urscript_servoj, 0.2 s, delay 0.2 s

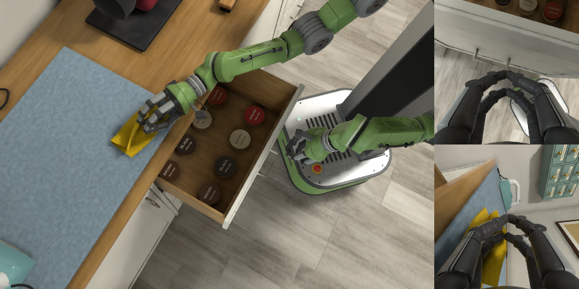R joints -12 12 31 62 43 -25 -22, 779 5 935, 91 42 -5, 10 -9 99, 0, tips 18 -2 147, 18 7 149, -18 2 146, -18 -13 146. L joints -3 -50 54 112 153 116 -153, 381 135 773, 36 -21 -91, -50 -87 0, 0, tips 18 4 146, 18 -5 146, -18 -5 146, -18 5 146. Torso joints 585. Camera 693 360 1760, -9 -29 -95, -97 26 1
servoj([-0.2067, 0.2089, 0.5424, 1.0758, 0.7472, -0.4388, -0.3783]) # right
rq_move(255) # right
set_thumb([0.018, -0.002, 0.147]) # right
set_index([0.018, 0.007, 0.149]) # right
set_middle([-0.018, 0.002, 0.146]) # right
set_ring([-0.018, -0.013, 0.146]) # right
servoj([-0.0452, -0.8725, 0.9466, 1.9621, 2.6667, 2.0189, -2.6665]) # left
rq_move(255) # left
set_thumb([0.018, 0.004, 0.146]) # left
set_index([0.018, -0.005, 0.146]) # left
set_middle([-0.018, -0.005, 0.146]) # left
set_ring([-0.018, 0.005, 0.146]) # left
set_torso([0.585])

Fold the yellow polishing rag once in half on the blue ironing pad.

servoj([-0.2833, 0.1352, 0.7281, 0.9259, 0.2281, -0.3927, 0.2751]) # right
set_thumb([0.018, 0.027, 0.128]) # right
set_index([0.018, -0.036, 0.116]) # right
set_middle([-0.018, -0.033, 0.119]) # right
set_ring([-0.018, 0.025, 0.123]) # right
servoj([-0.0449, -0.8717, 0.9467, 1.9612, 2.6670, 2.0189, -2.6668]) # left
set_thumb([0.018, -0.021, 0.129]) # left
set_index([0.018, 0.032, 0.119]) # left
set_middle([-0.018, 0.032, 0.119]) # left
set_ring([-0.018, -0.032, 0.119]) # left
